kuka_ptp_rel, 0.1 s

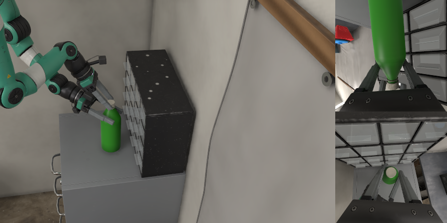R joints -37 -4 107 152 82 53, 332 -91 1073, 55 -17 -82, -30 -96 0, 44. L joints -41 8 41 0 26 0, 350 -104 1014, 73 -63 -27, 66 75 0, 58. Torso joints 640. Base. Camera 82 -1142 1916, 32 71 -63, 93 -35 9

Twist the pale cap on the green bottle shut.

R: PTP_REL {A1 0.49, A2 -0.75, A3 0.68, A4 0.82, A5 -1.19, A6 -1.54}
R: GRIP(3.7)
L: GRIP(49.6)
